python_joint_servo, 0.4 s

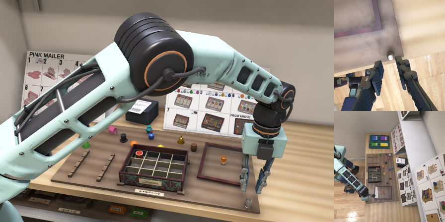R joints 55 50 20 72 -17 61 -45, 474 -416 96, 0 1 -100, 20 -98 -1, 28. Torso joints 355. Base. Camera -121 -385 626, 82 31 -48, 36 -93 2
arm.servo_j([0.959, 0.872, 0.353, 1.257, -0.299, 1.072, -0.778])
arm.gripper.move(0.028)
torso.move(0.355)
base.move(0.000, 0.000, 0.000)

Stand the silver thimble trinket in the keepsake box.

arm.servo_j([0.954, 0.907, 0.334, 1.261, -0.310, 1.022, -0.763])
